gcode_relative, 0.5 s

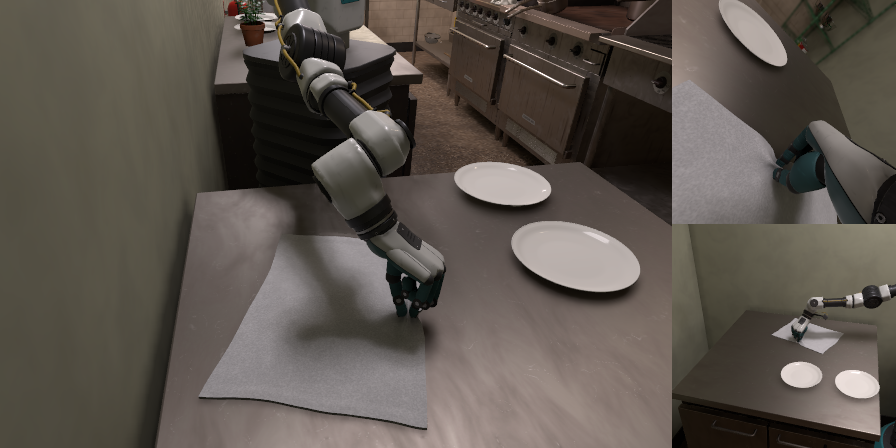R 565 -578 17, 6 -16 -99, 94 35 0, 0, tips 14 35 125, 17 51 126, 6 44 68, -10 40 60, -21 40 54. Camera 766 -1051 487, -48 69 -54, 82 58 0

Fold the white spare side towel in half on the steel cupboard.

G91 G1 X-16.5 Y-8.8 Z40.7 A0.2 B1.5 C0.0 S0.0
M100 (middle) 0.0 1.1 -3.7
M100 (ring) 0.1 0.8 -1.3
M100 (little) -0.3 0.7 -1.0
